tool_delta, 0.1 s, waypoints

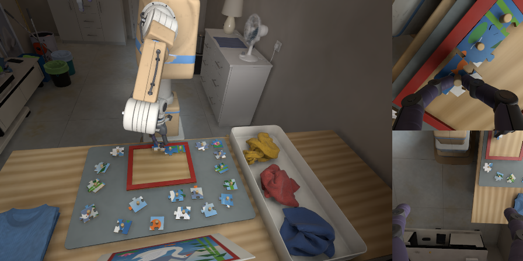R -390 189 858, 0 100 0, 19 0 -98, 126, tips 0 -74 146, 0 74 147. L -110 728 671, 0 100 0, 83 0 -56, 7, tips 0 12 146, 0 -11 146. Base. Camera 805, 7 68 73, 100 -10 0

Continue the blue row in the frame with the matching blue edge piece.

R500500500500500500500 L502499501500500498493t500492497i500513495 B500500500
